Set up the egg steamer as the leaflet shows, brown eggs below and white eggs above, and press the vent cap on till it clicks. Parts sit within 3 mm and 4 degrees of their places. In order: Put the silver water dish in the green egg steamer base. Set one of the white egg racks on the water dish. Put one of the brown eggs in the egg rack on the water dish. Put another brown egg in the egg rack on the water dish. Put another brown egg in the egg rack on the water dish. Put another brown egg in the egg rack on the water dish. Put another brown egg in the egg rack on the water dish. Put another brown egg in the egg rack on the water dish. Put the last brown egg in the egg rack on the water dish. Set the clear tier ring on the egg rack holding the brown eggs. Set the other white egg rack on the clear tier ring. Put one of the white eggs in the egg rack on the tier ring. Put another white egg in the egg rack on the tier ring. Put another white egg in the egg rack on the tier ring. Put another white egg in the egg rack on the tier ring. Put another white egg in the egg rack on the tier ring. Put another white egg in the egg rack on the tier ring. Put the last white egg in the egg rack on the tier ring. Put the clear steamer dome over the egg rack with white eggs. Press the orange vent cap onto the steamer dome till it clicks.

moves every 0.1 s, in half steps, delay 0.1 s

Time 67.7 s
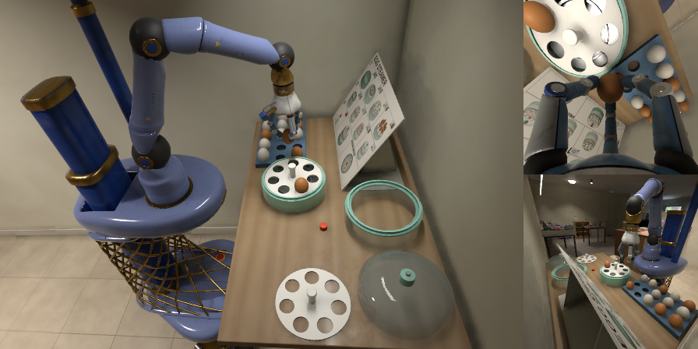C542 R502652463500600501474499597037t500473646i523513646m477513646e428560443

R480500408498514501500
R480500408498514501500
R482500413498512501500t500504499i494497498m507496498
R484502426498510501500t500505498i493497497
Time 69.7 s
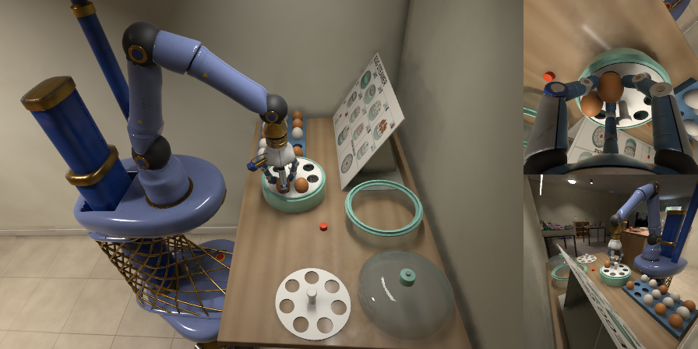C542 R495669429500600500490500600038t500473646i523513646m477513647e428560436

hold
R500500500
R500502500501500497500
R500504500500500496500
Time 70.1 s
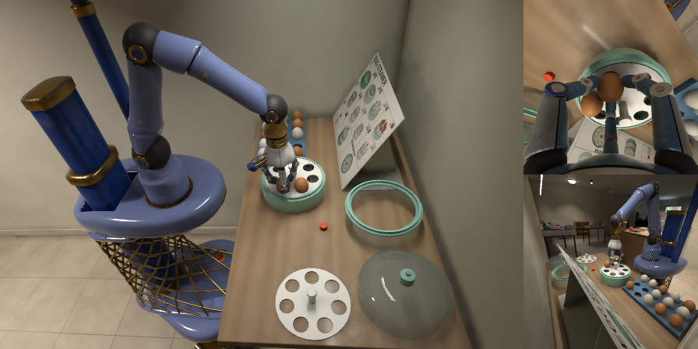C542 R495669429500600500490500600038t500473646i523513646m477513647e428560436

R498504501
R500504500
R500504500
hold
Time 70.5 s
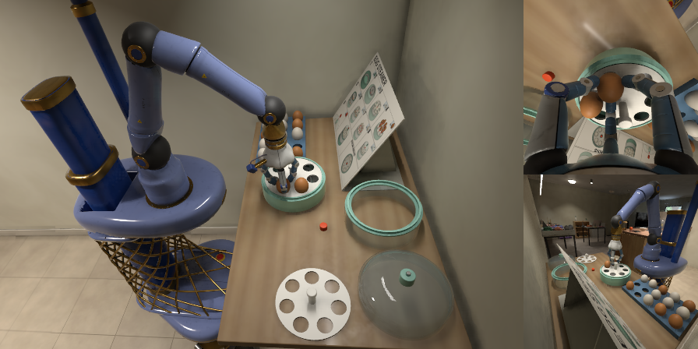C542 R495670429501600500490500600038t500473646i523513646m477513647e428560436

R498502501
R498502501
R500502500
R500504500
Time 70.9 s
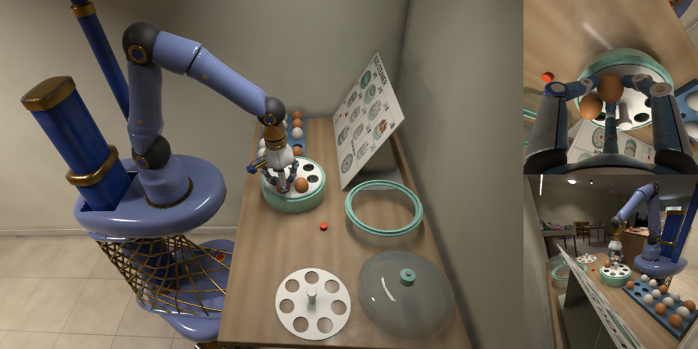C542 R495671429501600500490500600038t500473646i523513646m477513647e428560436

R500498500
hold
R500500500i495497497
hold
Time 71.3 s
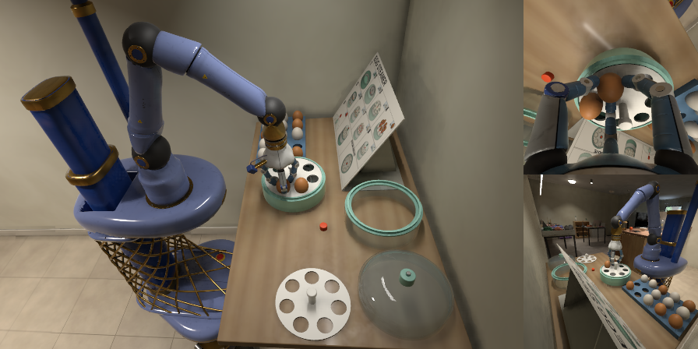C542 R495671429501600500490500600038t500473646i523513646m477513647e428560436

hold
hold
Rt500503499i497498499m504498499
Rt500501500i499499500m501499500
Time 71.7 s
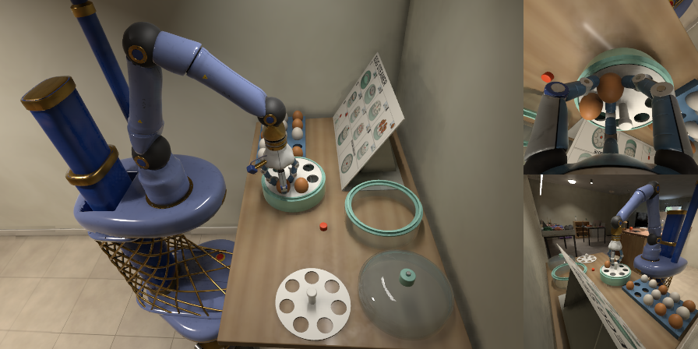C542 R495671429501600500490500600040t500471646i524513646m476514647e428560436

Rt500499500i501500500m499500500
Rt500499500i501501500m499501500
Rt500498500i502501500m498501500
hold
hold
Rt500499500m498501500
Ri501501501
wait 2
R500492500
R498484501
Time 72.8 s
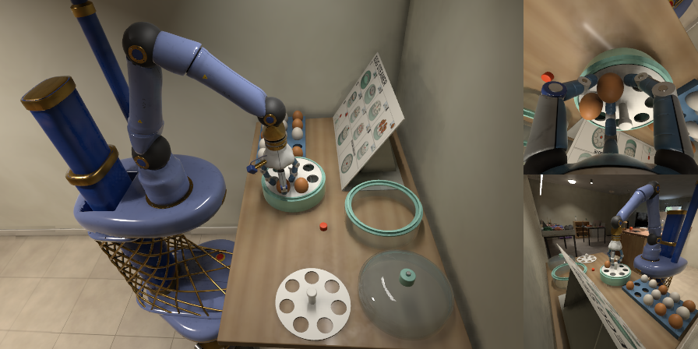C542 R495671429501600500490500600045t500470647i526515647m473515647e428560436

R499470503
R501458502
R502452504
R499456512
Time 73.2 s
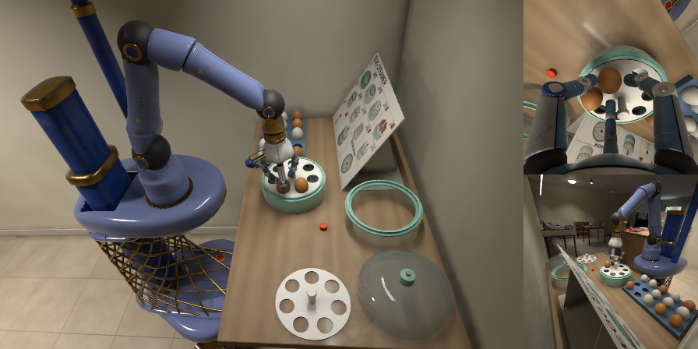C542 R495663429502600500491500600045t500470647i526515647m473515647e423559437

R494472534501496502500
R490490558501492502500
R487500575500490500500
R485502585500490500500
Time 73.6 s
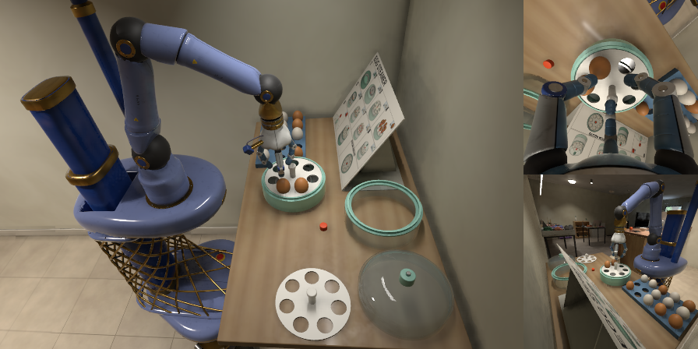C542 R493658439501600500487500599045t500470647i526515647m473515647e420557441

R483504588501490502500
R483504588501490502500
R485502587501490502500
R485502587501490502500
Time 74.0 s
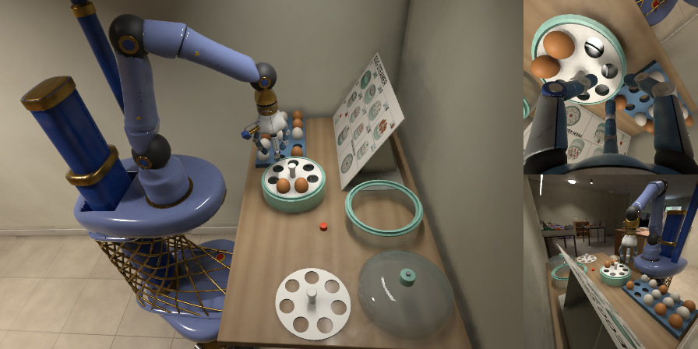C542 R489659458501600500479500598045t500470647i526515647m473515647e419557444

R485504589501490502500
R485504589502490499500
R485502589502490499500
R485500592501490502500
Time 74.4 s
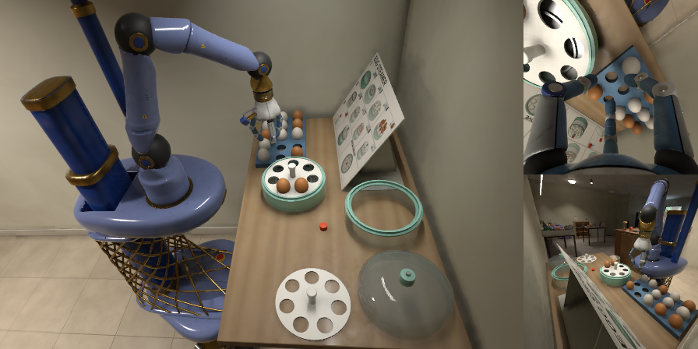C542 R486660478500600500472501596045t500470647i526515647m473515647e422558448

R485502592501490502500
R485504589503490501500
R485504583503490501500
R487506575500492500500
